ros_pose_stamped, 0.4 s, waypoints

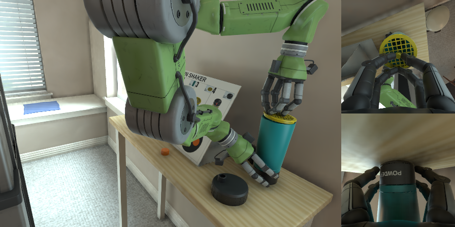R 552 -148 29, 61 -50 -61, 64 77 0, 75, tips 18 -48 147, 18 43 147, -18 42 147, -18 -44 147. L 541 -146 229, -8 3 -100, -36 -93 0, 7, tips 18 12 146, 18 -11 146, -18 -5 144, -18 5 144. Base. Camera -41 -446 420, 55 76 -35, 82 -57 5
right_pose: {position: {x: 0.5520, y: -0.1484, z: 0.0286}, orientation: {x: 0.305, y: 0.845, z: -0.147, w: 0.414}}
right_gripper: {position: 0.0746}
right_thumb: {thumb_x: 0.0184, thumb_y: -0.0480, thumb_z: 0.1466}
right_index: {index_x: 0.0184, index_y: 0.0426, index_z: 0.1466}
right_middle: {middle_x: -0.0184, middle_y: 0.0421, middle_z: 0.1467}
right_ring: {ring_x: -0.0184, ring_y: -0.0440, ring_z: 0.1465}
left_pose: {position: {x: 0.5408, y: -0.1461, z: 0.2286}, orientation: {x: -0.982, y: 0.183, z: 0.040, w: 0.007}}
left_gripper: {position: 0.0070}
left_thumb: {thumb_x: 0.0182, thumb_y: 0.0115, thumb_z: 0.1455}
left_index: {index_x: 0.0184, index_y: -0.0115, index_z: 0.1456}
left_middle: {middle_x: -0.0184, middle_y: -0.0054, middle_z: 0.1439}
left_ring: {ring_x: -0.0184, ring_y: 0.0052, ring_z: 0.1439}
base: {forward: 0.0000, left: 0.0000, turn_left: 0.000}

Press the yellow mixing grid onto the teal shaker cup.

right_pose: {position: {x: 0.5515, y: -0.1482, z: 0.0283}, orientation: {x: 0.305, y: 0.845, z: -0.148, w: 0.414}}
right_gripper: {position: 0.0724}
right_thumb: {thumb_x: 0.0185, thumb_y: -0.0474, thumb_z: 0.1466}
right_index: {index_x: 0.0184, index_y: 0.0402, index_z: 0.1466}
right_middle: {middle_x: -0.0184, middle_y: 0.0396, middle_z: 0.1466}
right_ring: {ring_x: -0.0179, ring_y: -0.0385, ring_z: 0.1465}
left_pose: {position: {x: 0.5350, y: -0.1435, z: 0.2223}, orientation: {x: -0.983, y: 0.183, z: -0.001, w: -0.002}}
left_gripper: {position: 0.0000}
left_thumb: {thumb_x: 0.0183, thumb_y: -0.0025, thumb_z: 0.1387}
left_index: {index_x: 0.0184, index_y: 0.0092, index_z: 0.1354}
left_middle: {middle_x: -0.0184, middle_y: 0.0111, middle_z: 0.1351}
left_ring: {ring_x: -0.0184, ring_y: -0.0111, ring_z: 0.1350}
